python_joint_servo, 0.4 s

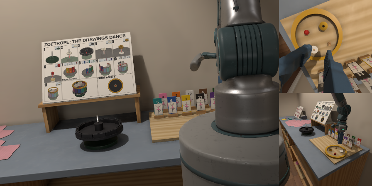R joints 9 42 102 4 35 23, 583 -78 847, 1 4 -100, 57 82 3, 36. Torso joints 179. Base. Camera -696 223 1213, 97 4 -23, 1 -99 -11
arm.servo_j([0.157, 0.740, 1.778, 0.063, 0.618, 0.400])
arm.gripper.move(0.036)
torso.move(0.179)
base.move(0.000, 0.000, 0.000)

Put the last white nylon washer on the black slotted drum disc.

arm.servo_j([0.206, 0.773, 1.735, 0.044, 0.623, 0.440])
